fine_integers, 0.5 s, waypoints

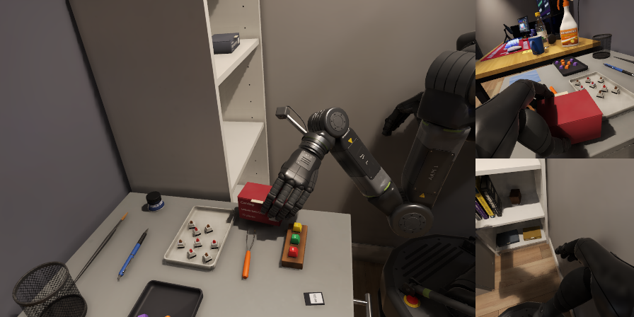R 303 43 315, -26 46 -85, 96 17 -21, 96, tips 15 -12 123, 21 106 124, 4 106 125, -13 107 122, -28 104 102. L 219 603 360, 18 51 -84, 67 -69 -28, 58, tips 15 -8 124, 21 -81 125, 4 -81 125, -13 -83 122, -28 -79 110. Camera -248 901 808, 77 -38 -51, -49 -87 -10
30320,4300,31550,-17255,-19438,-2393,9600,1494,-1194,12309,2111,10563,12425,395,10617,12531,-1255,10667,12163,-2815,10435,10224,21863,60316,35975,-24899,-9120,-4958,5797,1499,-849,12439,2115,-8143,12494,397,-8148,12509,-1262,-8255,12166,-2755,-7866,10954

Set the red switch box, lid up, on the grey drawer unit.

30320,4293,31554,-17256,-19435,-2388,9600,1493,-1193,12310,2113,10562,12425,393,10616,12531,-1256,10666,12164,-2816,10434,10224,22001,60312,34329,-25187,-9011,-5076,4329,1535,-2690,12253,2104,-7279,12418,413,-7656,12441,-1252,-8031,12157,-2749,-7853,10954
